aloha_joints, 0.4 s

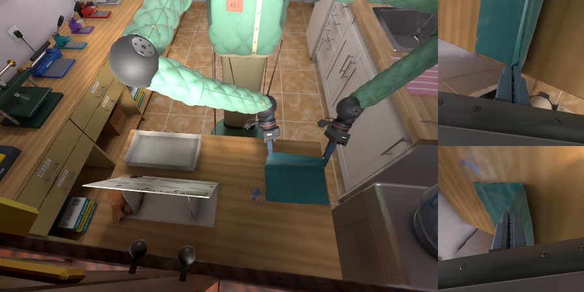R joints 95 4 -131 120 31 -66 48, 568 153 93, 56 21 -80, -82 0 -57, 2. L joints 80 81 -121 131 22 -39 170, 563 389 94, 56 -18 -81, -82 0 -57, 2. Torso joints 825. Base. Camera 1025 19 868, -52 -10 -85, -11 99 -5
[1.404, 1.414, -2.105, 2.288, 0.382, -0.686, 2.963, 0.01, 1.650, 0.069, -2.282, 2.091, 0.546, -1.158, 0.832, 0.02, 0.825, 0.000, 0.000, 0.000]

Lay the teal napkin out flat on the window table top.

[1.329, 1.428, -2.057, 2.301, 0.290, -0.691, 3.013, 0.00, 1.635, 0.047, -2.291, 2.101, 0.517, -1.219, 0.857, 0.00, 0.821, 0.000, 0.000, 0.000]
